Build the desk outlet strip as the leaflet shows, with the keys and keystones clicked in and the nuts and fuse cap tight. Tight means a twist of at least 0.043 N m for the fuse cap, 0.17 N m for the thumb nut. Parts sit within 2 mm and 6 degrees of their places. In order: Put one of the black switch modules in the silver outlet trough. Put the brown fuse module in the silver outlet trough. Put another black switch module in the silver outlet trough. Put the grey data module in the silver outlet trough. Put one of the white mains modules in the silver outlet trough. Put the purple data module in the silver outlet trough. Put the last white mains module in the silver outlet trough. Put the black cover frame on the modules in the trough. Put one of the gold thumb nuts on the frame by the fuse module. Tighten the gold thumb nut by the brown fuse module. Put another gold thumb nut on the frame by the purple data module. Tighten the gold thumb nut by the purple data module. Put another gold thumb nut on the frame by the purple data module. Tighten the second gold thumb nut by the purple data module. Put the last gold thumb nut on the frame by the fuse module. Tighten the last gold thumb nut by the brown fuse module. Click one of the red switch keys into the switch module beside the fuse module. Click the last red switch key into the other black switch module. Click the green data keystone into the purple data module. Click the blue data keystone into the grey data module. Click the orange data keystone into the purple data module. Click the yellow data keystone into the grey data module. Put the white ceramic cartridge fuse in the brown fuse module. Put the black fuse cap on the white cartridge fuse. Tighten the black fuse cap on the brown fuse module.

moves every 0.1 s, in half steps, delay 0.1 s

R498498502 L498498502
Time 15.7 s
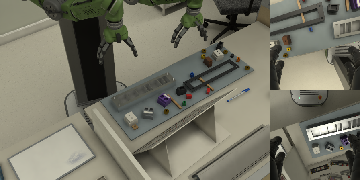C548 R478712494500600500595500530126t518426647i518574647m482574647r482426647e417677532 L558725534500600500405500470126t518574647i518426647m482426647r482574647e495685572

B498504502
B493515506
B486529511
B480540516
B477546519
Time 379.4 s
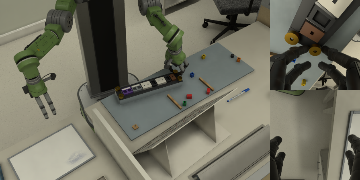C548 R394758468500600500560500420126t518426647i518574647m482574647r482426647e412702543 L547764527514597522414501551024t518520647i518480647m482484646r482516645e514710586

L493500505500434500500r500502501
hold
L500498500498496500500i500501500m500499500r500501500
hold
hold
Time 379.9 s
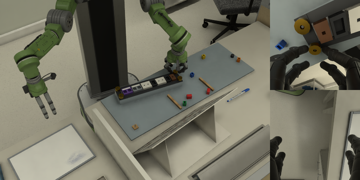C548 R394757468500600500560500420126t518426647i518574647m482574647r482426647e412702543 L545764528502597526400501506025t518521647i518480647m482481646r482519647e516704584

Re500498500 L502498498500504500500e501508496
L503498497500506500500t501496499i500503500m500502500r500497500
L503498497500506502500t501493499i500505500m500505500r500495500
Li500505500
Lt501493499i500505500m500505500r500495500
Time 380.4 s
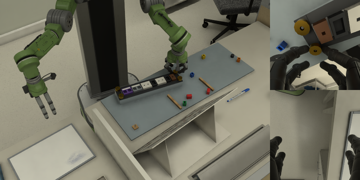C548 R394757468500600500560500420126t518426647i518574647m482574647r482426647e412702543 L545764528503596526400500509023t517520647i518481647m482482646r482517647e516705583

Lt501493499i500506500m500505500r500495500
L498498498t501492499
Lt502490496i500512495m500509496r500491496
Lt502476489i500530485m500526486r500474486
Lt501470483i500541474m500536476r500464476
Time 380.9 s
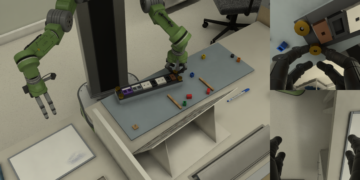C548 R394757468500600500559500420126t518426647i518574647m482574647r482426647e412702543 L545763527502597526400500510014t517515648i518485647m482489646r482510646e516705583

Lt500477488i500532483m500524486r500476486
Lt500484493i500522490m500513494r500487494
Lt501489496i500516494m500507498r500492497
Lt501486494i500518492m500510496r500489495
Lt501489496i500515494m500506498r500493497
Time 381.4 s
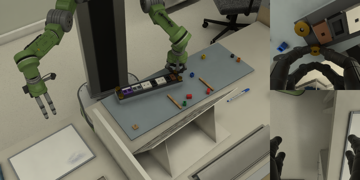C548 R394757468500600500559500420126t518426647i518574647m482574647r482426647e412702543 L545764527502597526400500509010t518513646i518487646m482496643r482504644e516705583

Lt500490496i500514494m500506497r500494497
L502500502500508500500t500489496i500516494m500508496r500492496
L504500501500518500500t500491497i500513496m500505498r500495498
L504500501500524498500i500512496m500504498r500496498
L502500502500524498500m500504498r500495498
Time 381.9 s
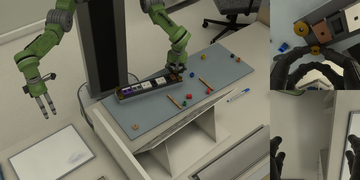C548 R394757468500600500560500420126t518426647i518574647m482574647r482426647e412702543 L546764527504597525402500517011t518514647i518487646m482495644r482505644e516706584

L502502500500524500500t500489496i500513495m500506497r500494497
L504502501500524500500i500514494m500507497r500493497
L504502501500524500500t500491497i500512496m500504499r500496499
L504502501500524500500t500490496i500513495m500505498r500495498
L504502501500524500500t500493498i500508498m500501500r500499500
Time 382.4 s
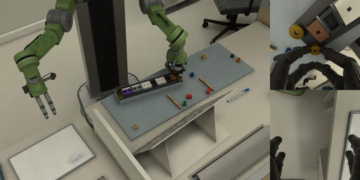C548 R394757468500600500560500420126t518426647i518574647m482574647r482426647e412702543 L546764527510597524407500538011t519514647i518487647m482495645r482505645e515708585

L502502500500522500500t500494498i500507498m500500499r500500499
L502502500
Lm500501500r500499500
Li500507498
Lt500491497i500511496m500505499r500496499
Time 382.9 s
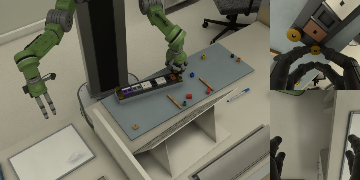C548 R394757468500600500560500420126t518426647i518574647m482574647r482426647e412702543 L547764527513597522413500548012t519514647i518486647m482493645r482506645e515709586

Lt500492497i500509497m500503499r500498499
L500500500t500495498i500505498m500499500r500502500
Lt499501499i500499499m500491501r500509501
Lt499505500i500494500m500487502r500513502
L500500502500498500500i500494500
L499500504496490501500t500504500m500492501r500508501
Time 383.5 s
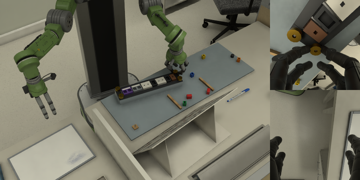C548 R394757468500600500560500420126t518426647i518574647m482574647r482426647e412702543 L547764526512597522412500548020t518518647i518482647m482484647r482516646e515709585

L499498504491480504500t500501499
L499500504489474504500
L499500506491472504500
L497500505489472504500
L497500505489474504500
